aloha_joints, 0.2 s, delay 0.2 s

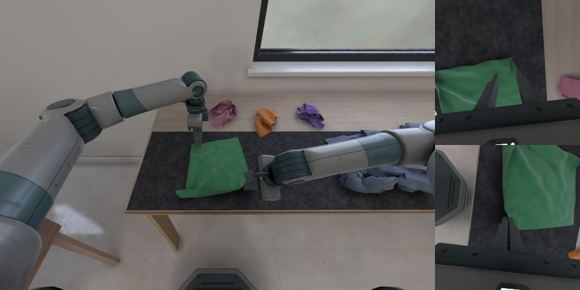R joints 76 43 -105 138 -137 69 10, 456 -112 27, 29 26 -92, 95 0 31, 2. L joints 76 21 -83 84 77 -90 -30, 657 78 58, 0 0 -100, 100 -5 -1, 40. Torso joints 707. Base. Head 0 49. Camera 134 -1 629, 66 0 -75, 0 -100 0
[1.326, 0.364, -1.456, 1.471, 1.340, -1.578, -0.525, 0.32, 1.322, 0.755, -1.840, 2.401, -2.385, 1.209, 0.182, 0.01, 0.707, 0.000, 0.000, 0.000, 0.000, 0.851]

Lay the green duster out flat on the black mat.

[1.283, 0.355, -1.491, 1.436, 1.305, -1.517, -0.625, 0.32, 1.323, 0.755, -1.840, 2.403, -2.384, 1.210, 0.183, 0.00, 0.706, 0.000, 0.000, 0.000, -0.001, 0.851]
